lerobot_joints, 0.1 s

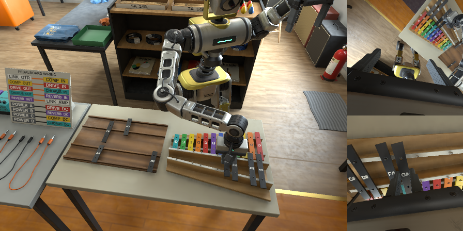R joints 70 29 -72 74 -109 92 71, 530 -168 85, 0 0 -100, -47 -88 0, 21. L joints 146 21 -106 68 -42 115 -129, 385 122 537, 0 0 -100, 0 -100 0, 110. Torso joints 443. Base. Camera 944 -542 852, -67 24 -70, 34 94 0
{"right_j1.pos": 69.7, "right_j2.pos": 28.8, "right_j3.pos": -72.3, "right_j4.pos": 74.4, "right_j5.pos": -108.8, "right_j6.pos": 92.3, "right_j7.pos": 70.6, "right_grip.pos": 19, "left_j1.pos": 146.5, "left_j2.pos": 20.9, "left_j3.pos": -105.6, "left_j4.pos": 68.0, "left_j5.pos": -42.4, "left_j6.pos": 114.8, "left_j7.pos": -129.4, "left_grip.pos": 100, "t1.pos": 443.3, "forward.pos": 0.0, "left.pos": 0.0, "turn_left.pos": 0.0}

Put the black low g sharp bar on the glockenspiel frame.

{"right_j1.pos": 69.1, "right_j2.pos": 28.8, "right_j3.pos": -72.6, "right_j4.pos": 74.4, "right_j5.pos": -109.2, "right_j6.pos": 91.6, "right_j7.pos": 70.6, "right_grip.pos": 0, "left_j1.pos": 146.5, "left_j2.pos": 20.9, "left_j3.pos": -105.6, "left_j4.pos": 68.0, "left_j5.pos": -42.4, "left_j6.pos": 114.8, "left_j7.pos": -129.4, "left_grip.pos": 100, "t1.pos": 443.3, "forward.pos": -0.2, "left.pos": 0.0, "turn_left.pos": 0.0}
